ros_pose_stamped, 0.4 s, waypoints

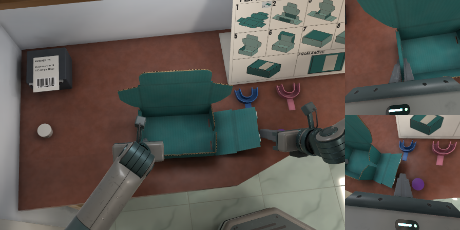R 472 33 41, 44 27 -85, -5 -94 -33, 0. L 545 388 20, 40 -8 -91, -21 -98 0, 9. Base. Camera 254 376 1072, 32 -9 -94, -27 -96 0
right_pose: {position: {x: 0.4720, y: 0.0328, z: 0.0408}, orientation: {x: -0.961, y: 0.060, z: -0.221, w: 0.157}}
right_gripper: {position: 0.0000}
left_pose: {position: {x: 0.5449, y: 0.3880, z: 0.0197}, orientation: {x: 0.973, y: -0.102, z: 0.207, w: 0.021}}
left_gripper: {position: 0.0086}
base: {forward: 0.0000, left: 0.0000, turn_left: 0.000}

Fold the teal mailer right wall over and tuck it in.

right_pose: {position: {x: 0.4802, y: 0.0670, z: 0.0361}, orientation: {x: -0.952, y: 0.049, z: -0.221, w: 0.206}}
left_pose: {position: {x: 0.5451, y: 0.3884, z: 0.0184}, orientation: {x: 0.973, y: -0.102, z: 0.206, w: 0.020}}
left_gripper: {position: 0.0000}
